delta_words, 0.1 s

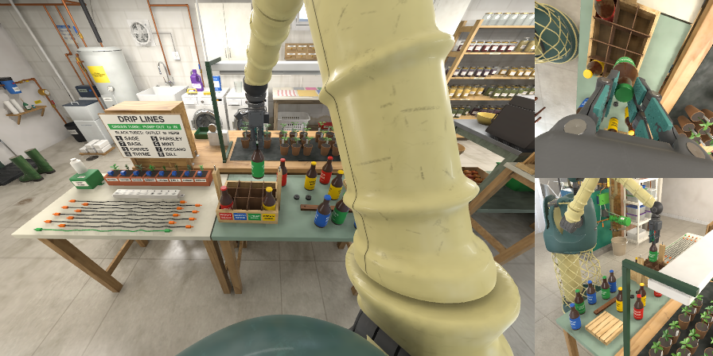R -42 361 691, 0 100 -1, 4 1 100, 26. Base. Camera 1514, 0 62 78, 100 0 0

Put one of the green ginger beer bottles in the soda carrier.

R left 9 down 42 away 23 tipaway 0 close 26 B500500500
